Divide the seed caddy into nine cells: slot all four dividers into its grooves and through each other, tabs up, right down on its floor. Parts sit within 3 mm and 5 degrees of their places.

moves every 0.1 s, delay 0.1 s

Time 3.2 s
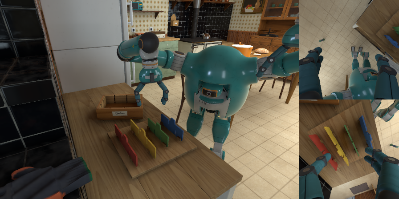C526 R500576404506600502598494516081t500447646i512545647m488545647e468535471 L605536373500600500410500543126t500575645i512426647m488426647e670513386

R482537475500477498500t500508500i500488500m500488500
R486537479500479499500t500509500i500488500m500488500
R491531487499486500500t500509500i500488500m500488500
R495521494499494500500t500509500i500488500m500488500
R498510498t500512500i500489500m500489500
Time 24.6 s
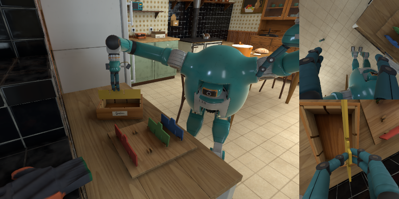C526 R454581460501599483505483402000t500491644i512508646m488508645e470541540 L605536374500600500410500543126t500575645i512426647m488426647e670512386

R500502500
hold
hold
R500506502502501499500
R500511503
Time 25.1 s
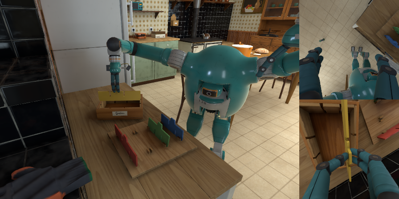C526 R454583460501598479505479402000t500491644i512508646m488508645e472542543 L605536373500600500410500543126t500575645i512426647m488426647e670513386

R500512502
R500510501
R500509501
R500510500
R500511500
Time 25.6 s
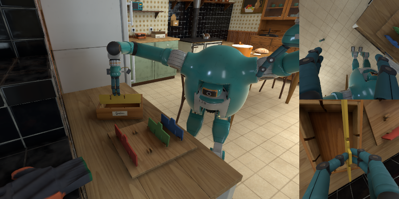C526 R454589461501598481504481402000t500491644i512508646m488508645e472542544 L605536373500600500410500543126t500575645i512426647m488426647e670513386

R500513500
R500516500
R499517500
R500517500
R501516500e500503501
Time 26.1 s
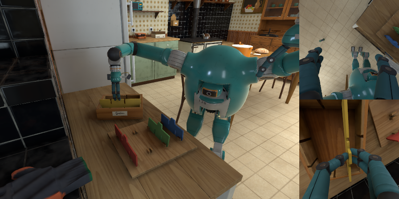C526 R454597461501598480504480402000t500491644i512508646m488508645e472542544 L605536373500600500410500543126t500575645i512426647m488426647e670513386

R501512500
R500508500
R500506501
R500505501
hold
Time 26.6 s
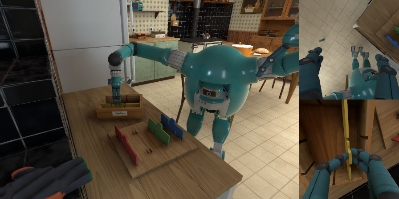C526 R454603461501598480504480402000t500491644i512508646m488508645e472543545 L605536373500600500410500543126t500575645i512426647m488426647e670513386

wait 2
Rt500513494i500490496m500490496
R500500501t500499500i500499500m500499500
R500498501t500498500i500501500m500501500
R500496501t500497500i500502500m500502500
R500490501t500497499i500503499m500503499
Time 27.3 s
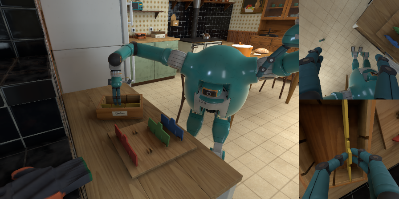C526 R454603461501598480504480402004t500489645i512511646m488511646e472543545 L605536373500600500410500543126t500575645i512426647m488426647e670513386

R501482500t500493500i500507500m500507500
R505472497501498500500t500493501i500508500m500508500
R511465494501493500500t500494501i500506501m500506501
R520471487501484500500e493497487
R529482480501475500500
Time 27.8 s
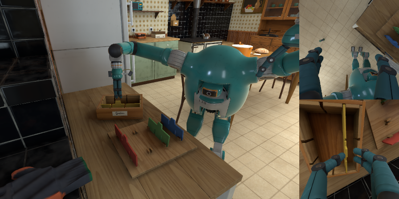C526 R457589459503598481511481402020t500481645i512519646m488519646e472542543 L605536373500600500410500543126t500575645i512426647m488426647e670513386

R533491477501471500500t500499500
R534496477501470500500
R535500476501470500500
R536501475501471500500
R536501475500471500500
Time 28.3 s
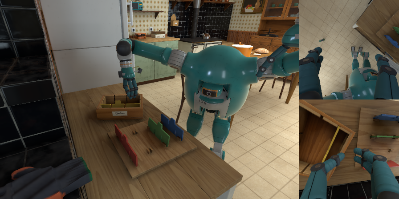C526 R476586447511599487560483422022t500480645i512519647m488519647e467536530 L605536373500600500410500543126t500575645i512426647m488426647e670513386

R535500476500470501500
R535500478500470501500
R536500477500471500500e500482461
R537500476500471500500
R537499475500471501500
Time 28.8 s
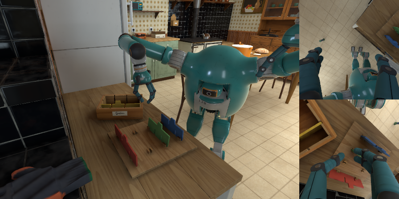C526 R495586434514599495593485466022t500480645i512519647m488519647e464527510 L605536373500600500410500543126t500575645i512426647m488426647e670513386

R536499476500471501500
R536498476500471501500
R536500476500471501500e513488455
R535504477499471500500e516491456
R533512479499472500500e516496459
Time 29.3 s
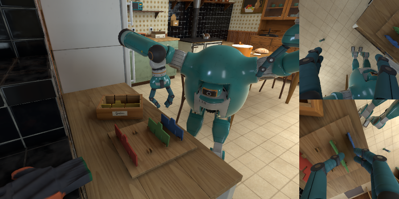C526 R515586421512599504597487521022t500480645i512519647m488519647e469519485 L605536373500600500410500543126t500575645i512426647m488426647e670512386

R529519482499476500500
R518520488499485500500
R507517495499494500500
R501510499
R500504501500500500500
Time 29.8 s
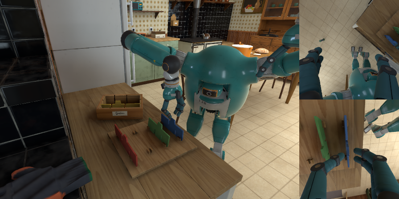C526 R525595414510599506586488549022t500480645i512519647m488519647e475520468 L605536373500600500410500543126t500575645i512426647m488426647e670513386

hold
hold
R500503500
R500508500t500504500i500496500m500496500
R500514501i500495500m500495500
R500517501500501500500t500505500i500495500m500495500
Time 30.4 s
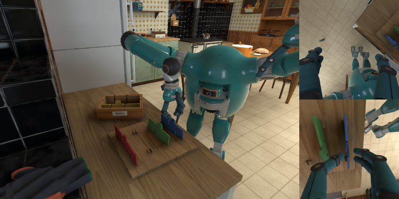C526 R526597414511599506586488549021t500481645i512519647m488519647e475522468 L605536373500600500410500543126t500575645i512426647m488426647e670513386

R500514500t500505500i500495500m500495500
R500510500t500504500i500495500m500495500
Rt500502499i500497499m500498499
Rt500510496i500491497m500492497
Rt500503499i500497499m500497499
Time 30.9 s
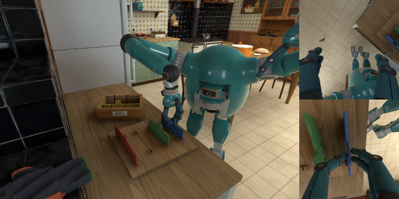C526 R526603415511599506587488548007t500487645i512511647m488511646e474524467 L605536373500600500410500543126t500575645i512426647m488426647e670513386

Rt500509496i500493497m500493497
Rt500517491i500486493m500486494
Rt500523487i500481491m500481491
hold
R500497500
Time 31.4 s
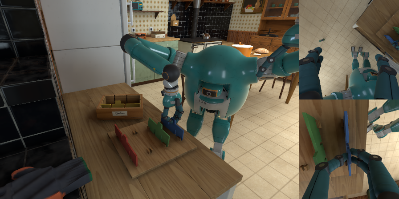C526 R526603415511599506587488548000t500491644i512508645m488508645e474524467 L605536373500600500410500543126t500575645i512426647m488426647e670513386

R500490499e501493503
R500479499i500482491e502489505
R499466500e502487508
R500458500e503484509
R502456499e505483507
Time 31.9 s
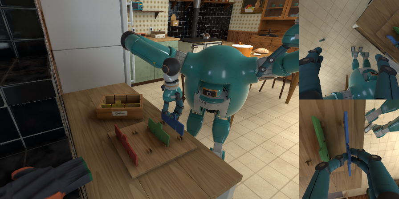C526 R525594414511599506587488548000t500491644i512508645m488508645e475520469 L605536373500600500410500543126t500575645i512426647m488426647e670513386

R502463499
R501474500
R500486500
R500494500
hold
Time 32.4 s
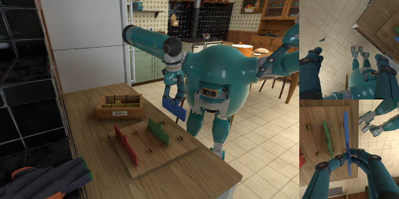C526 R526577414511599506587488548000t500491644i512508645m488508645e476515471 L605536373500600500410500543126t500575645i512426647m488426647e670512386

hold
hold
R493500504
R484500510500501500500
R472500518500503500500
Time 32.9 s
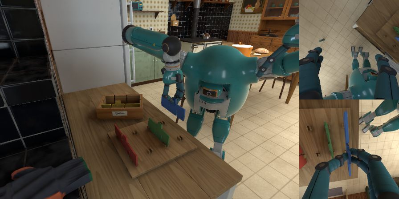C526 R524577415511599506587488548000t500491644i512508645m488508645e476515472 L605536373500600500410500543126t500575645i512426647m488426647e670512386

R462501524500506500500e483507538
R457501527500507500500e484508544
R456501528500508500500e486511545
R454501529501508500500
R453500529501508500500
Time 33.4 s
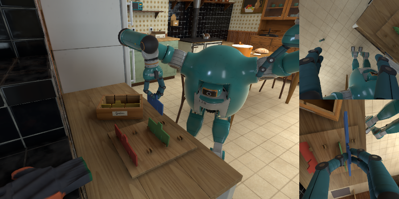C526 R503578429512599504592487537000t500491644i512508645m488508645e468520493 L605536373500600500410500543126t500575645i512426647m488426647e670513386

R454500529501508500500
R455500529501508501500
R456500528501508501500
R457499527501508500500
R457500527500508500500
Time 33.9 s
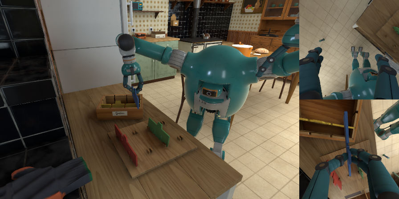C526 R478578445513599504597487522000t500491644i512508645m488508645e465528515 L605536373500600500410500543126t500575645i512426647m488426647e670513386

R456500528500508500500
R455500529501508500500
R456500528501507500500
R459504527501507501500
R463507525501506501500e502509512
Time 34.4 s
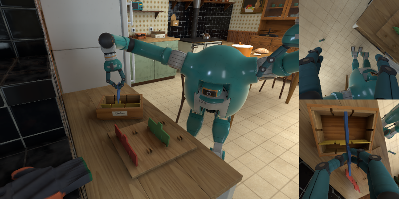C526 R454578460514599502599486508000t500491644i512508645m488508645e467534529 L605536373500600500410500543126t500575645i512426647m488426647e670513386

R474511517500504501500
R486512509
R494509504
hold
hold
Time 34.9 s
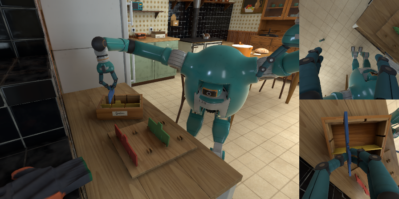C526 R444583467513599502599487503000t500491644i512508645m488508645e468537533 L605536373500600500410500543126t500575645i512426647m488426647e670513386

hold
R501505499
R501510498
R500512498
R500511499
R500510500
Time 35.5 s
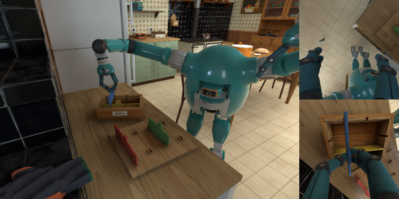C526 R444586467513599502599487503000t500491644i512508645m488508645e468537533 L605536373500600500410500543126t500575645i512426647m488426647e670513386

R500509501
R500511501
R500514501
R499516500
R499516500
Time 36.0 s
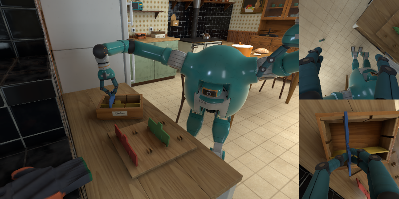C526 R444592467513599502599487503000t500491644i512508645m488508645e468537534 L605536373500600500410500543126t500575645i512426647m488426647e670513386

R500516500
R500515500
R500512500
R500510500
R500507499
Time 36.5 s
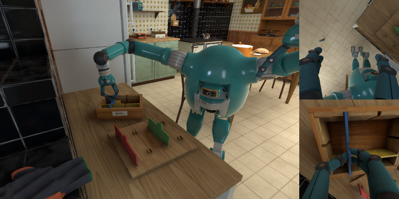C526 R444601467513599502599487503000t500491644i512508645m488508645e468537534 L605536373500600500410500543126t500575645i512426647m488426647e670513386

R500504500
R500502500
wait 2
R500500500t500511495i500490496m500491496
Rt500499500i500499500m500499500
R500498500t500499500i500501500m500501500
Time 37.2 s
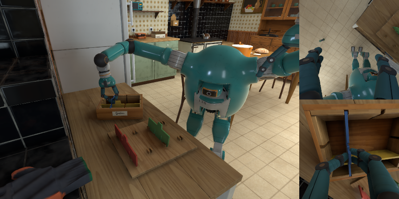C526 R444603467513599502599487503000t500491644i512508646m488508645e468537533 L605536373500600500410500543126t500575645i512426647m488426647e670513386

R500496500t500498500i500503500m500503500
R500490500500500499500t500497500i500504500m500504500
R500483499t500493500i500508500m500507500
R501473495t500493501m500507501
R504466488500499500500
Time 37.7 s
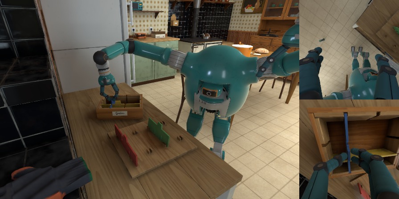C526 R444598467514599502599486503010t500486644i512513646m488513646e468537533 L605536373500600500410500543126t500575645i512426647m488426647e670513386

R509470475500496500500t500497501i500503501m500503501
R514480463501494500500
R517490454500492500500m500501500
R518497452500492501500m500501500
R518500452500492501500e497487457
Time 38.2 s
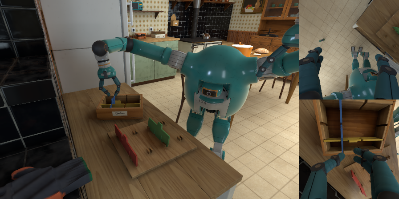C526 R450585451514599503598486511021t500481645i512519647m488518647e465532521 L605536373500600500410500543126t500575645i512426647m488426647e670513386

R516501452499492500500e500486456
R516501451499492500500
R517502452499492500500
R518501453499492500500
R518500453499492500500
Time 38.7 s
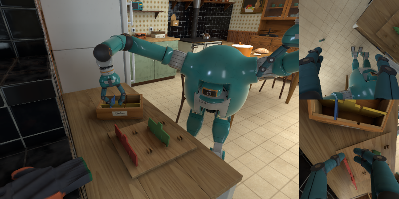C526 R459586425513599505596487526021t500480645i512519647m488519647e465526496 L605536373500600500410500543126t500575645i512426647m488426647e670512386

R519500452499492500500e513497452
R518501451500492500500e518497450
R518501451499492501500
R518504453499492501500
R516513459499493500500
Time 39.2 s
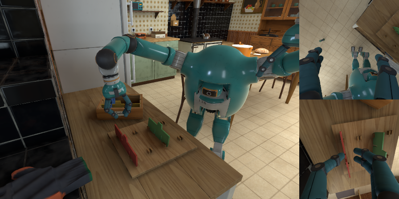C526 R469586398512599506590487541021t500480645i512519647m488519647e472525469 L605536373500600500410500543126t500575645i512426647m488426647e670512386

R512521466499495500500
R506522480499497500500
R501517493
R499509500
hold
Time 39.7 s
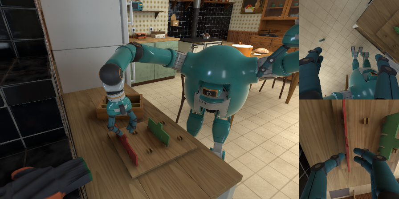C526 R474595384511599506587487548021t500480645i512519647m488519647e479533454 L605536373500600500410500543126t500575645i512426647m488426647e670512386

R500500500
hold
R500501500
R501503500
R501507500501500501500t500504500i500495500m500496500
